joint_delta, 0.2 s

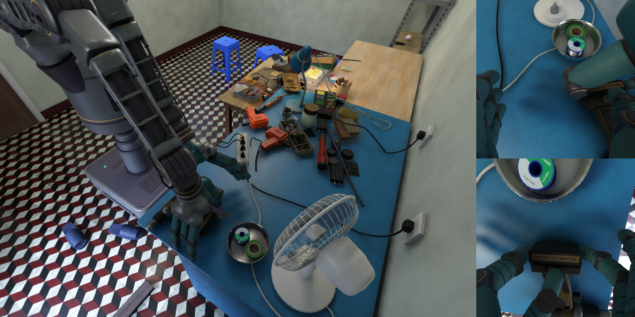R joints -1 75 -27 55 18 47 72, 884 -265 46, 6 12 -99, 0 -99 -12, 92, tips 0 -62 232, 37 126 231, 0 58 234, -37 125 232. L joints -41 81 -29 91 22 -23 93, 870 -150 83, 72 -11 -68, -17 -99 -2, 202, tips 0 118 233, 37 -117 235, 0 -117 235, -37 -117 235. Torso joints 180. Camera 1186 -545 829, -35 57 -74, 84 54 2

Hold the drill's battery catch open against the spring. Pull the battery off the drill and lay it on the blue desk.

R501499501499500502498486t500523497i500499501m500467493r500500500 L461537459485552532478500t500503499i500500500m500500500r500500500
